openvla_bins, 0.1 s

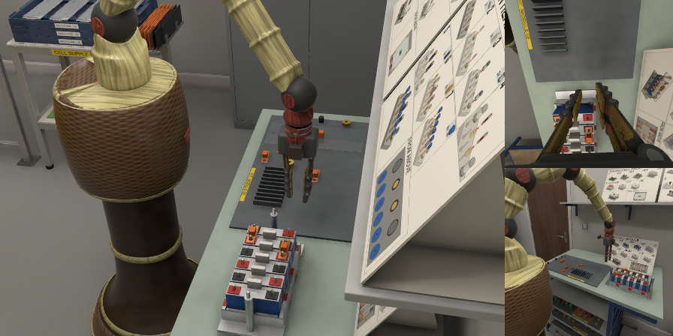R 115 57 1568, 4 81 59, 97 10 -20, 28. Base. Camera 1136, -4 -80 -59

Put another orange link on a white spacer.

134 115 145 128 128 128 54 128 128 128
